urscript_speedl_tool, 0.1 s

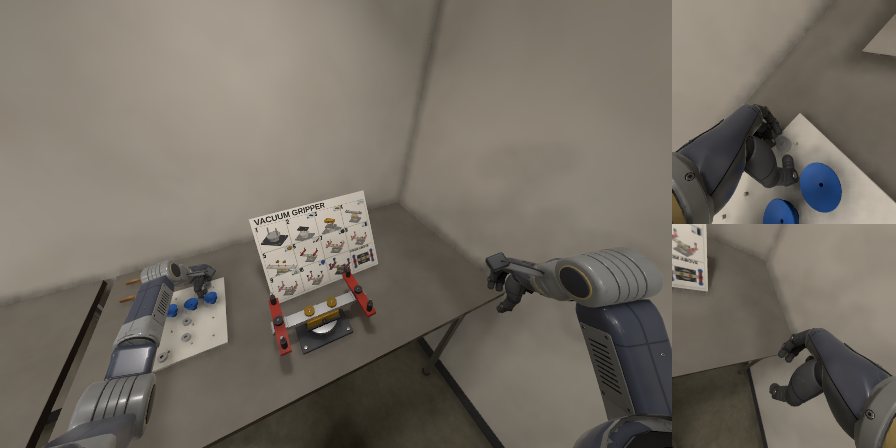R 365 436 298, 0 100 0, 33 0 94, 44, tips 15 18 124, 24 76 125, 6 76 125, -10 40 66, -22 39 59. L -463 678 500, 0 100 0, 16 0 -99, 22, tips 17 -21 106, 17 -73 107, 6 -43 74, -10 -40 66, -21 -39 60. Base. Camera 684, 0 61 79, 100 0 0

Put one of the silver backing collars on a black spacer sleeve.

speedl(in_tool([0.000, 0.000, 0.000, 0.00, 0.00, 0.00]), a=5) # right
rq_move(138) # right
set_thumb([0.000, 0.000, 0.000]) # right
set_index([0.000, 0.000, 0.000]) # right
set_middle([0.000, 0.000, 0.000]) # right
set_ring([0.000, 0.000, 0.000]) # right
set_little([0.000, 0.000, 0.000]) # right
speedl(in_tool([0.000, 0.000, 0.000, 0.00, 0.00, 0.00]), a=5) # left
rq_move(201) # left
set_thumb([0.000, -0.021, 0.000]) # left
set_index([0.000, 0.022, 0.003]) # left
set_middle([0.000, 0.000, 0.000]) # left
set_ring([0.000, 0.000, 0.000]) # left
set_little([0.000, 0.000, 0.000]) # left
set_base([0.000, 0.000, 0.00])
